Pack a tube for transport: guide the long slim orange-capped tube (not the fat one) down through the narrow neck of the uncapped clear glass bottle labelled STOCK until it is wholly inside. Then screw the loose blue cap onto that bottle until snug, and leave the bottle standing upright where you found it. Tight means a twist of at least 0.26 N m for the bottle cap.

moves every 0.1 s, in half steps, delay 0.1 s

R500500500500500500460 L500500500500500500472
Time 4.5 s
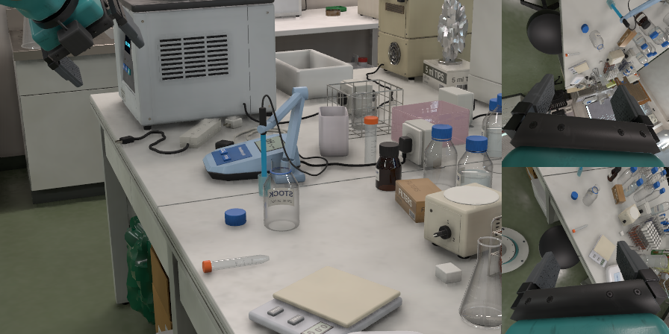C518 R449549525542570558586450497094 L431541644548582469587460530094

R502506502502502502460 L504508498502504500500
R504514506504504502460 L510518495508510502500
R507528512510510505462 L523538487514522503500
R511544519516516509500 L533558480522534503500
R517560525519520513500 L543574476526544505500
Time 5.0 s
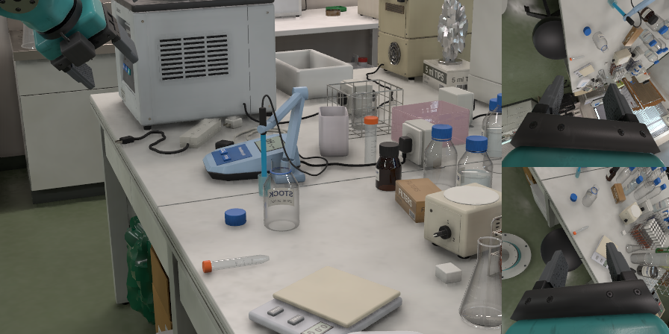C518 R450554527544568559587453490059 L435547642544585470590460516066

R518570529521524515500 L547580475528550506500
R518572529519528517500 L549582475528550506500
R518574529517528517500 L550582473526552505500
R518574529515530517500 L548582473524552505500
R521574527513530517500 L548582473522552503500
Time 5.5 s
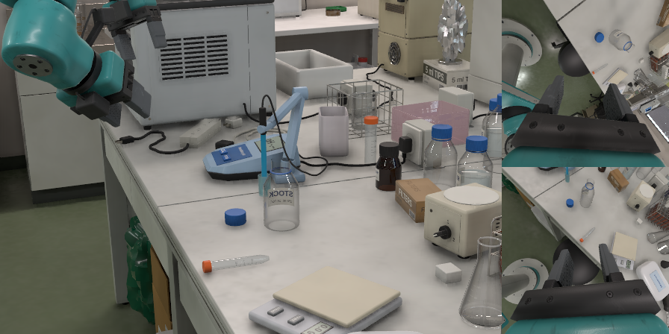C518 R455573535549564560587470461044 L448569635526594476587467463066

R520576529511532517500 L550582473520554503500
R519576527507532514500 L549582475518554505500
R519576527501534512500 L549582475518554505500
R521578525497534512500 L552582473516554503500
R519576525497534510500 L549580475514554501500
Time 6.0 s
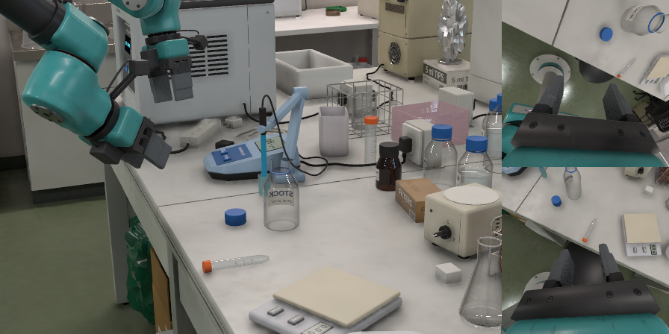C518 R461594542557567548574484434044 L461591628511598484557480420066

R519574525498534508500 L547580475514552501500
R519572527498532506500 L547578475512550503500
R519576527500532508500 L551580475512552503500
R519578527501532512500 L551582475512554501500
R517576527503530516500 L550580473510552501500
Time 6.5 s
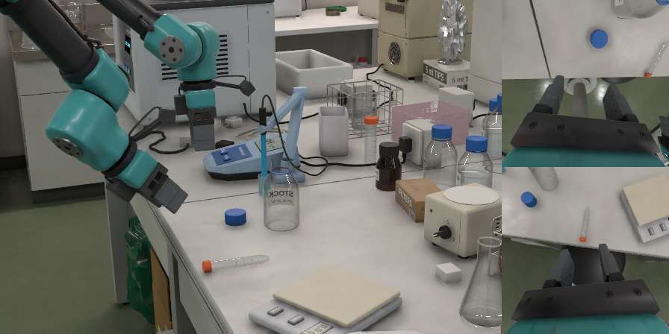C518 R466614549562573528551489415044 L475613621503600492512492401066

R517572527505528516500 L550580473510552501500
R515566525505524516500 L549576477510550501500
R511552519505518512500 L541562480506540500500
R507534512504512508500 L527540485504526500500
R504518506502508504500 L512522493502514498500
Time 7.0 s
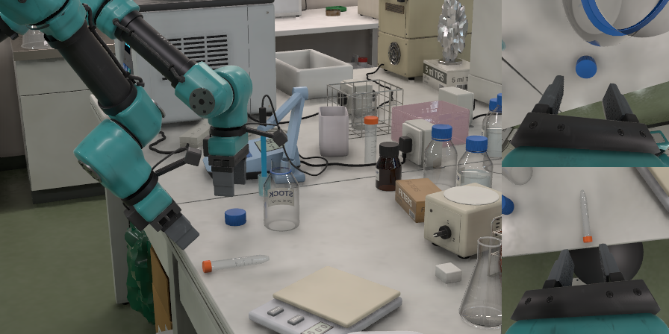C518 R470631556557580518532499405044 L487632614499600499469499405066

L506508498502506498500
R500500500
L500500498500500500500
hold
R504504500 L500506500
R510512503 L500514502
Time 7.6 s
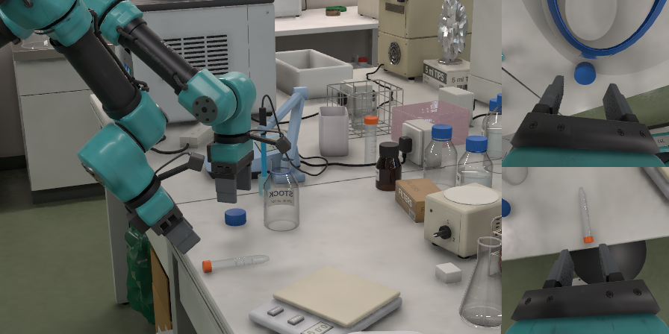C518 R470633556556581517530500404044 L488634614500600500464500407066

R522526503 L500530500
R534540504500498500500 L502544500
R536546506 L502550500
R532538508 L500544502
R524528505 L500532500
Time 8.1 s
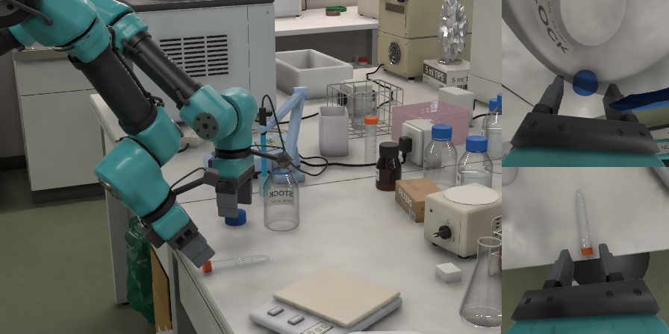C518 R477641557556581518531500405044 L488643614500600500464500407066

R512516503 L500518500
R504506500 L500508500
R502502500 L500502500
hold
hold
